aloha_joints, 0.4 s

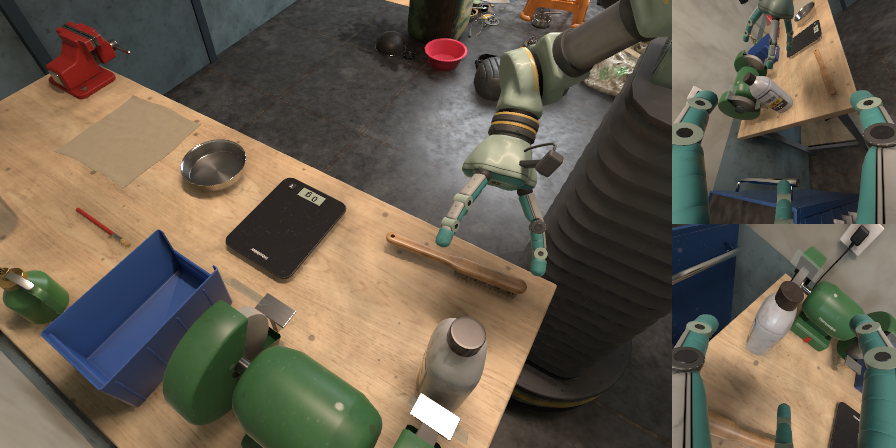R joints 127 -18 147 139 118 90 97, 515 -245 232, 79 16 -59, 20 -98 0, 142, tips 0 -82 147, 71 41 147, -71 41 147. L joints 37 46 -28 144 -131 75 -114, 402 69 273, 40 -81 -43, -92 -34 -21, 142, tips 0 82 147, 71 -41 147, -71 -41 147. Torso joints 481. Camera 866 -209 707, -47 -37 -80, -57 82 -4
[0.654, 0.803, -0.489, 2.515, -2.289, 1.314, -1.987, 1.00, 0.000, 0.082, 0.147, 0.071, -0.041, 0.147, -0.071, -0.041, 0.147, 2.213, -0.318, 2.565, 2.428, 2.057, 1.565, 1.689, 1.00, 0.000, -0.082, 0.147, 0.071, 0.041, 0.147, -0.071, 0.041, 0.147, 0.481]

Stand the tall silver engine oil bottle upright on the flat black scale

[0.656, 0.802, -0.489, 2.513, -2.288, 1.315, -1.987, 1.00, 0.000, 0.082, 0.147, 0.071, -0.041, 0.147, -0.071, -0.041, 0.147, 2.140, -0.333, 2.568, 2.359, 2.098, 1.561, 1.714, 1.00, 0.000, -0.082, 0.147, 0.071, 0.041, 0.147, -0.071, 0.041, 0.147, 0.480]
